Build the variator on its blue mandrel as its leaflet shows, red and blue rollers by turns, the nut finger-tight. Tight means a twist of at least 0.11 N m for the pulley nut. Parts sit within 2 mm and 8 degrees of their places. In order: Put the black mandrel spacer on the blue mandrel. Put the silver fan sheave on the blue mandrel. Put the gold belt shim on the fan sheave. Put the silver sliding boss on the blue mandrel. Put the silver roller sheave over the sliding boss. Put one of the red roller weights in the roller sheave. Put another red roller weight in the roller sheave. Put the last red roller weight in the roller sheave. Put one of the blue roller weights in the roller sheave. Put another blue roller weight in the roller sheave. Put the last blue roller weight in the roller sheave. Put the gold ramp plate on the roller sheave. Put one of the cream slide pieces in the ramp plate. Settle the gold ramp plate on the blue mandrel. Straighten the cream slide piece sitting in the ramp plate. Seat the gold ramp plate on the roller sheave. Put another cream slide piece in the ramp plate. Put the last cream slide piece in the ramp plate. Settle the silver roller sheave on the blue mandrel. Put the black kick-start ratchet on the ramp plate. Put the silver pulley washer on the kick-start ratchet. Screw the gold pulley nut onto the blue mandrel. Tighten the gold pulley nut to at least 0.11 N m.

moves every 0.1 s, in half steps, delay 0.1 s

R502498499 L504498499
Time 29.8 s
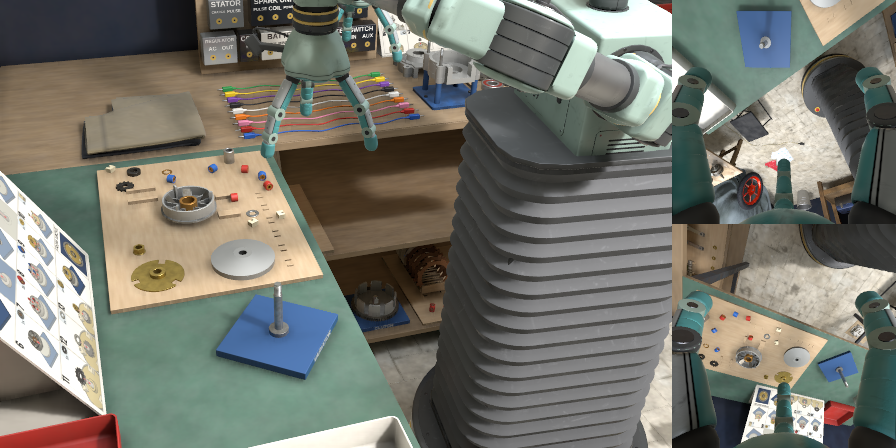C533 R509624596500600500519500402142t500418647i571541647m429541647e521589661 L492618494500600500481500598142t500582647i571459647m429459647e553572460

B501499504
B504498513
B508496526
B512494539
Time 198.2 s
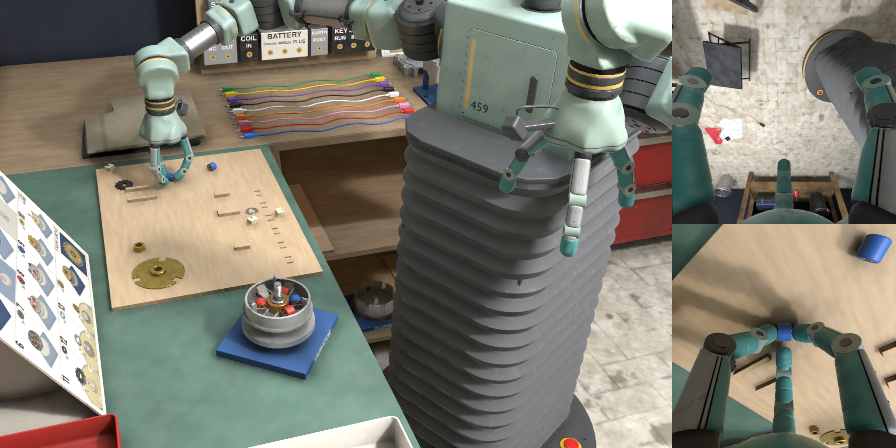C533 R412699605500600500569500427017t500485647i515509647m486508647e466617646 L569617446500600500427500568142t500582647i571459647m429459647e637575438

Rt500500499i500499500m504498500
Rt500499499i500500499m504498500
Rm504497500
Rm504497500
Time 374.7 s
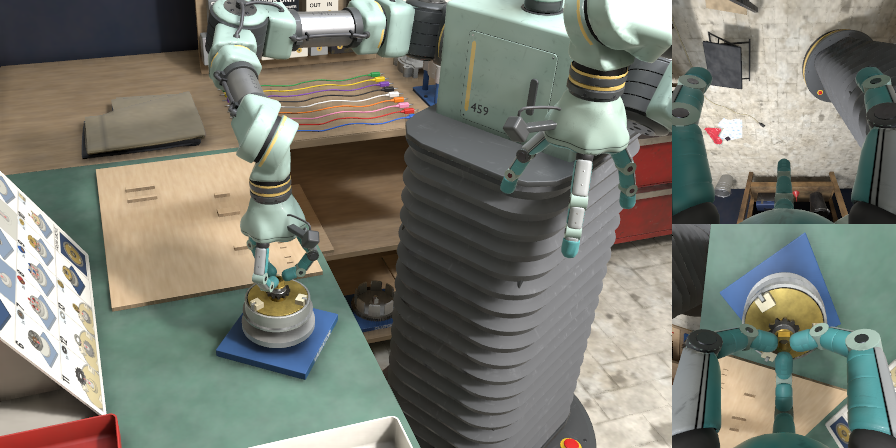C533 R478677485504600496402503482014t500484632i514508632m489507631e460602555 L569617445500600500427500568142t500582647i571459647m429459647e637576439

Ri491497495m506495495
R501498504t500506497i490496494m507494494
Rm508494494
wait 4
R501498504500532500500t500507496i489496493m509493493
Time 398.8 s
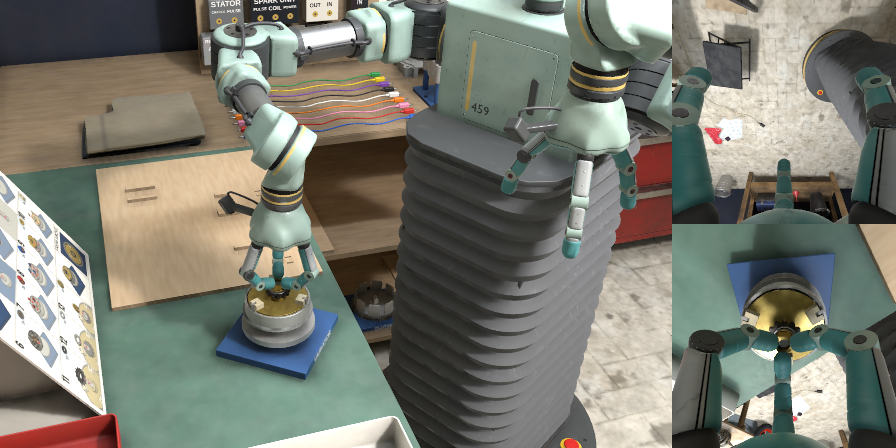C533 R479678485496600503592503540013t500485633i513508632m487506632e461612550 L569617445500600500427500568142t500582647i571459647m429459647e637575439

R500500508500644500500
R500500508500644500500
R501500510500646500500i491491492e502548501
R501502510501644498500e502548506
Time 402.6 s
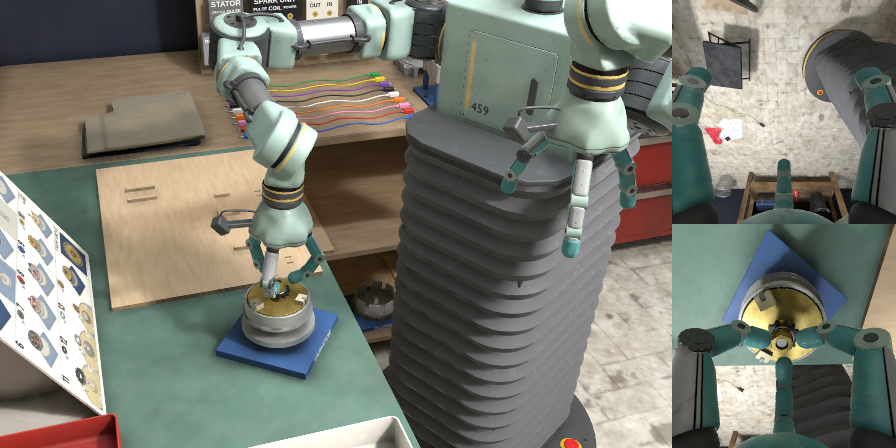C533 R479678485495600498503503600028t500478632i519511633m481511633e460606553 L569617445500600500427500568142t500582647i571459647m429459647e637575439

R499496504500358500500
R499498504500358500500
R499498504500358500500
R499498502500358500500
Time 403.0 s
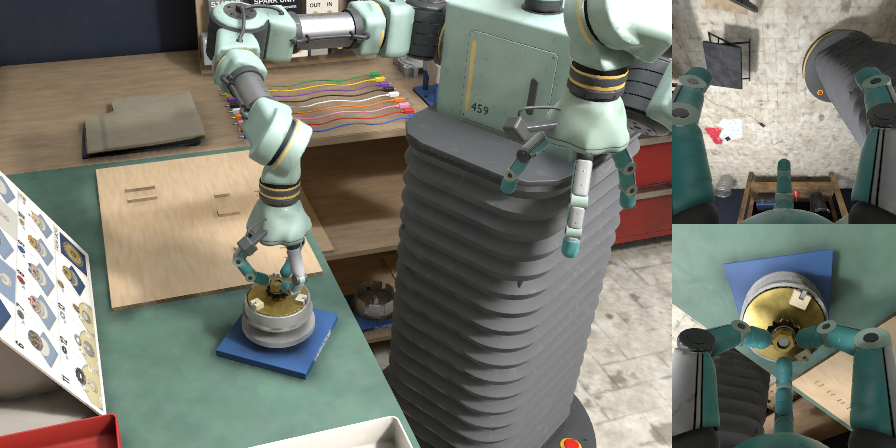C533 R479678485498600495428503570028t500478632i519511633m481511633e460603555 L569617445500600500427500568142t500582647i571459647m429459647e637575439

R499498502500358500500
R501496502498358501500
R501496502498356501500
R501498502500358500500
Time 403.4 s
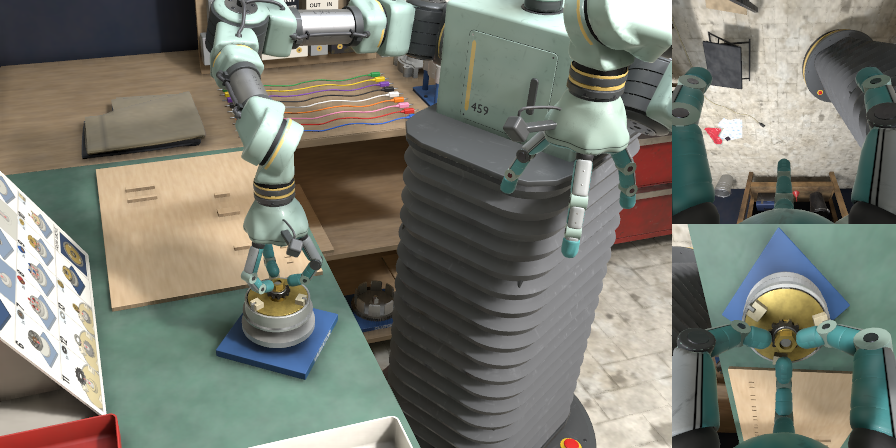C533 R479678486503600495400503494028t500478632i519511633m481511633e460600555 L569617445500600500427500568142t500582647i571459647m429459647e637575439

R501498502500370500500
R501498502500388500500t500504500i496498500m504498500
R501496502500422500500t500505500
R501498502500454500500i495498500m504497500
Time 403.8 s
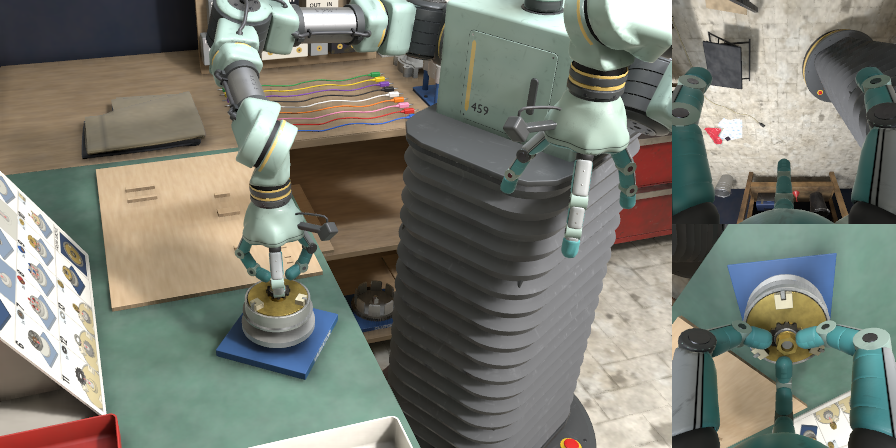C533 R479678485505600498426503433023t500481632i517509633m483510633e461599553 L569617445500600500427500568142t500582647i571459647m429459647e637575439

R501498502500480500500t500504500i495498500m504497500
R501498504500500500500t500503500i498499500m504497500
R499498504500546500500t500503500i501500500m505498500
R501498504500596500500t500504500i501500499m500501499
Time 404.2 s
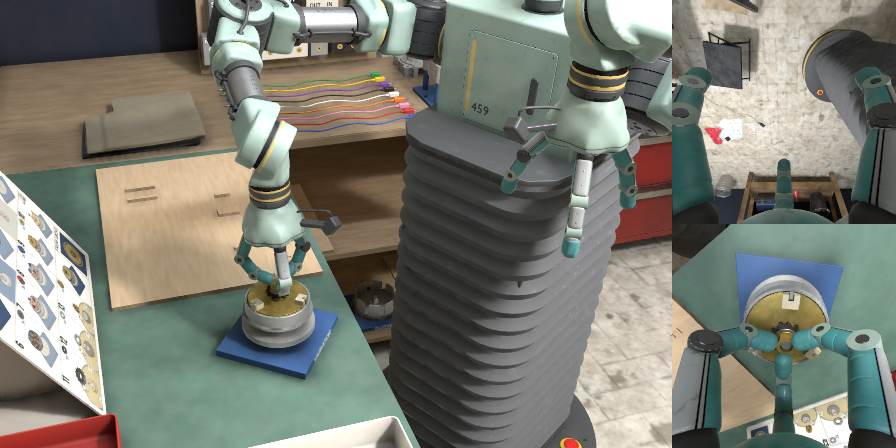C533 R479678485505600498427503432016t500485632i515508633m486508634e461598553 L569617445500600500427500568142t500582647i571459647m429459647e637575439

R501500504500632500500t500504500e493522506
R503500505500646500500t500499500i499500500m501498499
R501498504498650501500t500504497i491496495m509494495
R499500504500652500500t500509493i483492489m516490489
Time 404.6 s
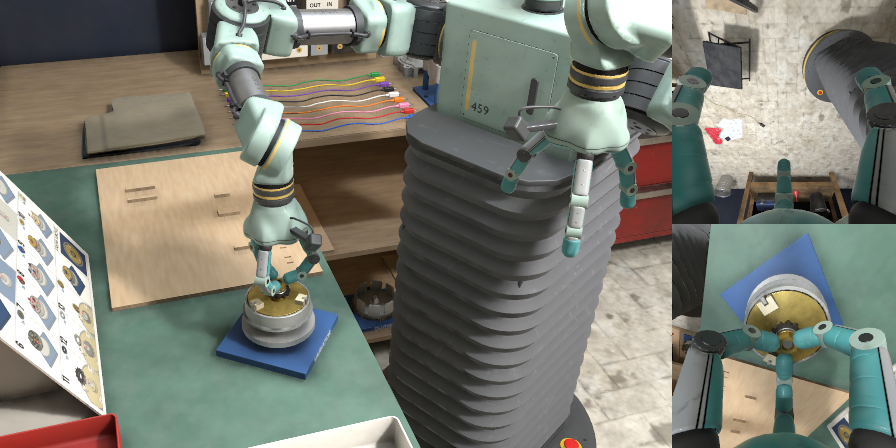C533 R479678485502600495400502504016t500486633i517508633m487507632e460601554 L569617445500600500427500568142t500582647i571459647m429459647e637575439

R499500504500652500500t500510493i483493489m514492490
R499500504500652500500t500511492m515492489
R499500504500652500500i482493488
R499500504500652500500t500512491i481493487m516492488
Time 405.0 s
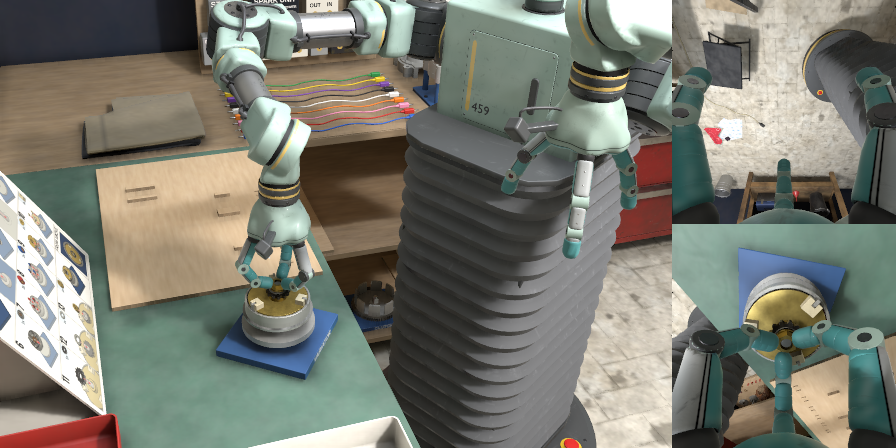C533 R479678485497600495439502579016t500485633i517507633m487506633e460603554 L570617445500600500427500568142t500582647i571459647m429459647e637575439

R498500507500652500500t500513491m517492487
R498500507500652500500t500513490i480492486m518492486
R498500509500652500500
R498500509500652500500t500515489i480491485m520492485
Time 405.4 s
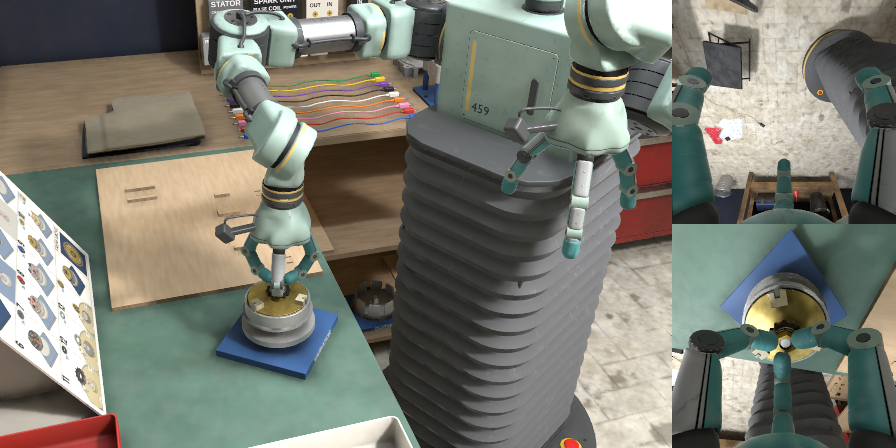C533 R479678484495600498522503597016t500485633i516507633m486505633e461607552 L569617445500600500427500568142t500582647i571459647m429459647e637575439

R500500508500652500500
R500500508500652500500t500516488m522493484
R500500508502652499500e506540490 Le498502499
R501500510501652498500
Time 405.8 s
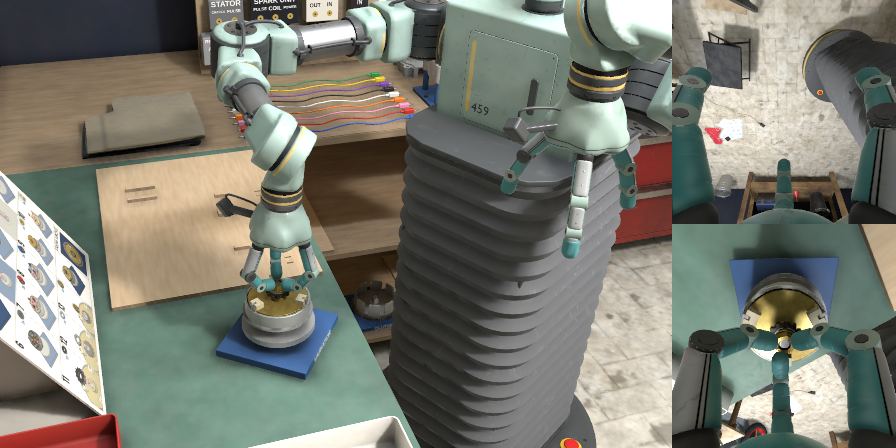C533 R479678484495600503589503545015t500485633i514508633m485504633e461611551 L569617445500600500427500568142t500582647i571459647m429459647e637575439

R501500510501652498500
R503502510502644499500i483489485m524494483
R503502510502602499500
R505500509502556499500
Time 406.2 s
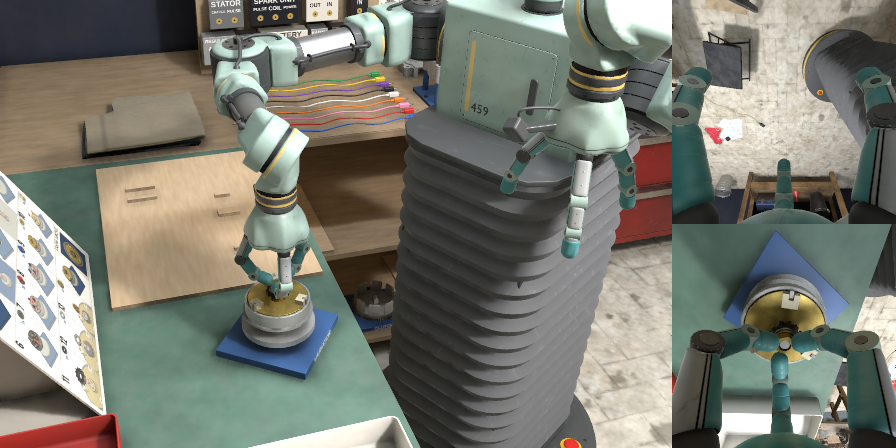C533 R479678485499600505594503467015t500486633i513509633m484504633e461617550 L569617445500600500427500568142t500582647i571459647m429459647e637575439

Rm525495482
hold
Ri485487485m525496482
hold
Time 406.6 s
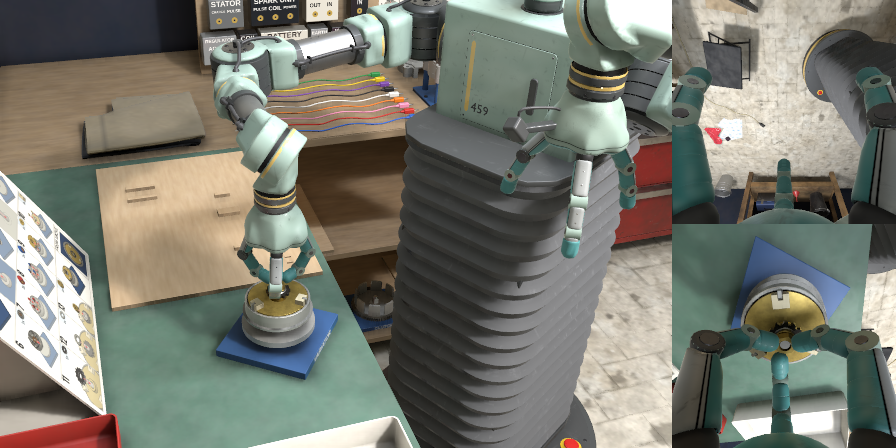C533 R479678485499600505591503458015t500486633i513509633m484504633e461618551 L569617445500600500427500568142t500582647i571459647m429459647e637575439

R505500509502506499500
R505500509502520499500
R505500509501532498500i485486486m526497482
R505500509501538498500
R505500509501542498500
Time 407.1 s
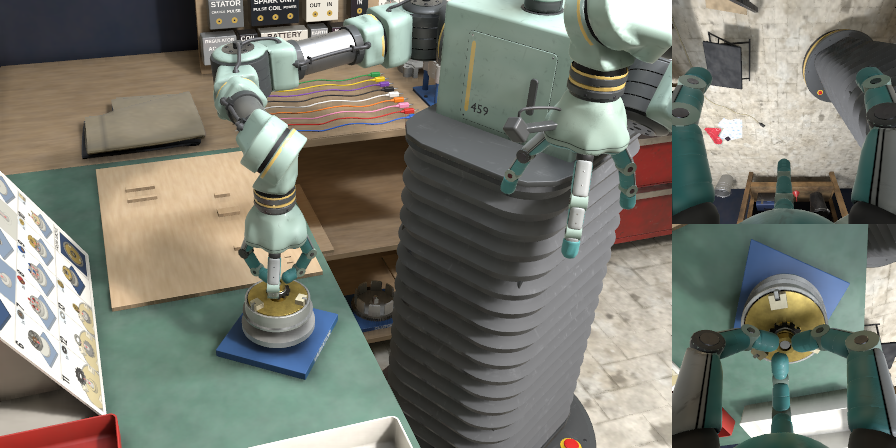C533 R478678485500600505585503447015t500486633i513509633m485505633e461619551 L569617445500600500427500568142t500582647i571459647m429459647e637575439

R505500509502542499500
R505500509500542500500
R505500509500542500500i485485486
R505500509499542498500
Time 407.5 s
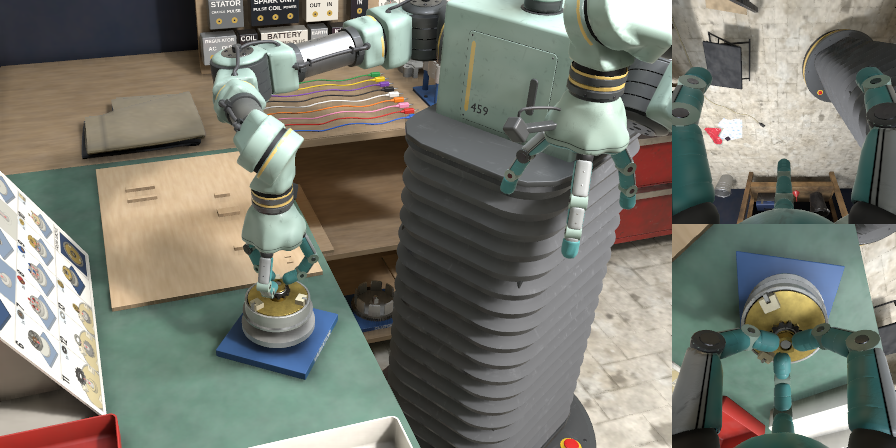C533 R478678485501600505569503428015t500486633i515509633m486507633e461620551 L569617445500600500427500568142t500582647i571459647m429459647e637575439

R506502509501544498500
R506502509501544498500
R506502509502542499500
R506502509502542499500i482487485
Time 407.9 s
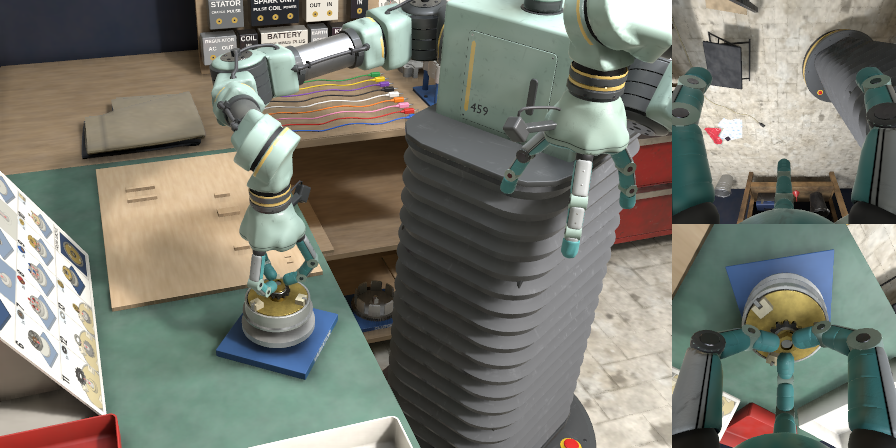C533 R478678485503600504549502413016t500486633i517507633m488510633e461623552 L569617445500600500427500568142t500582647i571459647m429459647e637575439

R506502509502542499500
R506502509500542500500
R506500507500542500500t500512491i481492486m519487484
R506500507499542498500
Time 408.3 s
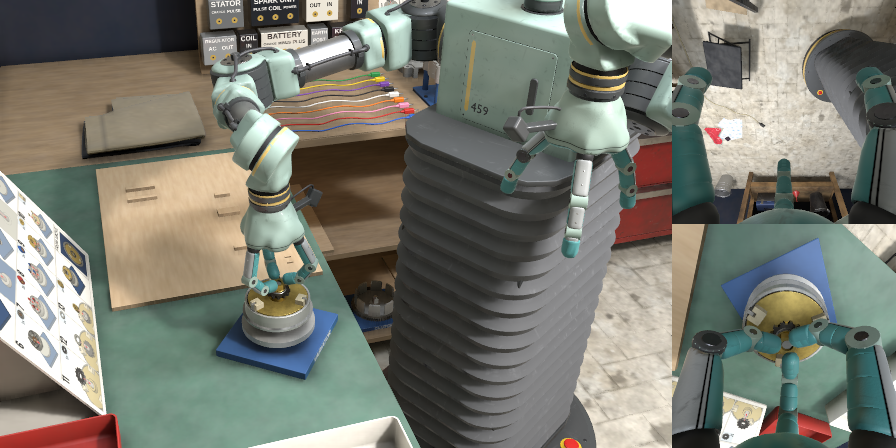C533 R478678485504600503525502403014t500488632i517504633m491513632e461625552 L569617445500600500427500568142t500582647i571459647m429459647e637575439

R506500507501542498500i480493486m518485484
R506502507501534498500
R506502507502520499500
Ri479494486m517484483
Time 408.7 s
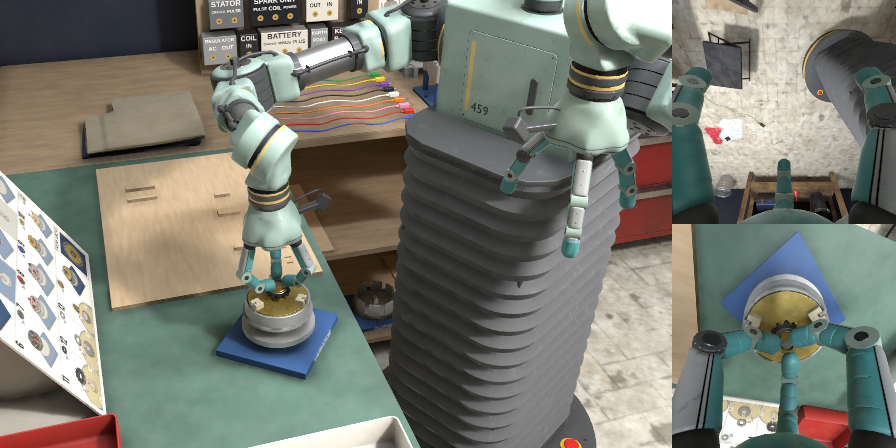C533 R478678485505600502503502400014t500488632i517504633m490513633e461626553 L569617445500600500427500568142t500582647i571459647m429459647e637575439

R505502505500502500500
Ri479495486m517483483
hold
R501498504500500500500i478496485m517482482
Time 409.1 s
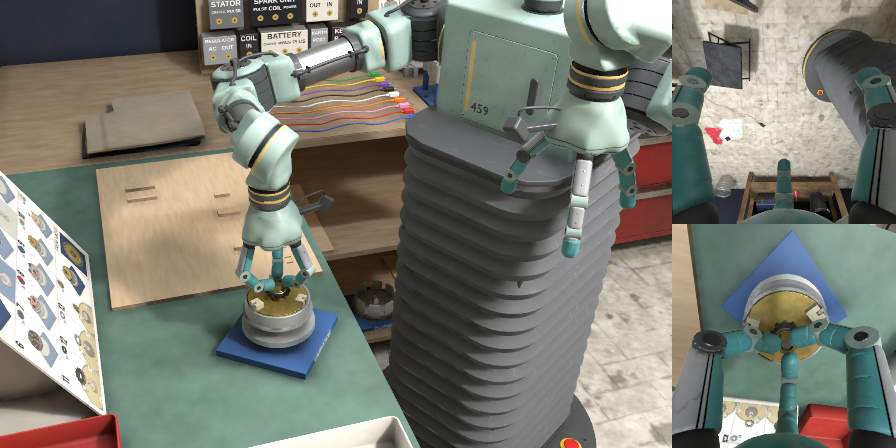C533 R478678485505600502500502400014t500488632i517505633m490513633e461627553 L569617445500600500427500568142t500582647i571459647m429459647e637575439

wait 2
Ri478497485m516481482
R501498504500500500500
hold
Rm516480481
hold
Rt500511491i480494486m516481482
R501500504500496500500t500506496i490497494m509491493
R503502505501492498500t500500499i500499500m500501500
